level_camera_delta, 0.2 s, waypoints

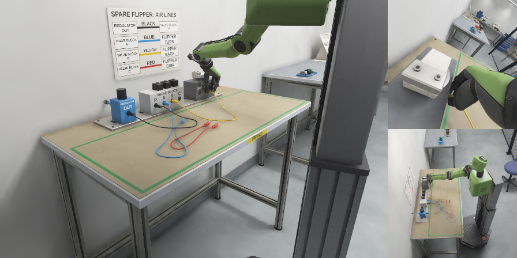R 79 337 1400, -13 99 -1, 75 10 66, 6, tips 12 38 124, 23 58 126, 5 58 125, -10 43 56. Base. Camera 1245, 0 37 93, 100 1 0

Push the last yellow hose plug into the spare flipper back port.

R490497504500499502494t506526488i497484494m500487493r500500500 B500500500
